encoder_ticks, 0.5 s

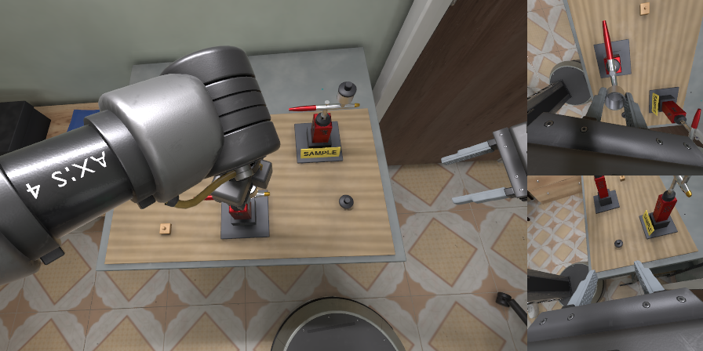R joints 69 52 -58 113 -70 11 -112, 499 -194 194, 10 66 -74, 99 -14 0, 66. L joints 121 17 -127 98 -60 25 49, 547 176 219, 0 1 -100, 87 -49 0, 32. Torso joints 729. Camera 386 139 683, 36 1 -93, -17 -98 -8
2832,2644,1385,3337,1255,2172,777,66,3425,2242,608,3163,1363,2337,2605,32,729

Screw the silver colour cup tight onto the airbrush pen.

2831,2643,1385,3336,1255,2171,776,66,3425,2241,599,3163,1375,2338,1881,0,730
